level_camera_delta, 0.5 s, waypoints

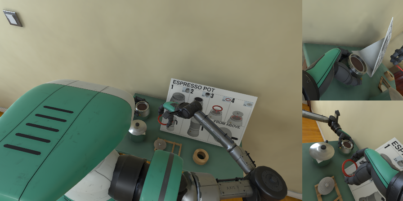R 99 734 554, -16 99 0, -39 -7 92, 61, tips 15 7 125, 24 83 126, 7 83 125, -10 41 60, -21 41 54. L -14 831 691, 77 26 -58, -61 1 -79, 78, tips 15 1 125, 21 -90 126, 4 -95 125, -13 -97 122, -28 -93 108. Base. Camera 876, 3 74 68, 100 -4 0

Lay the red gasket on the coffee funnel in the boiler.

R418497600495567516485t501505500i500499500m500497500r499501499l500500499 L500501500500500500485t498475500i500510501m500507500r500504500l500500500 B500500500
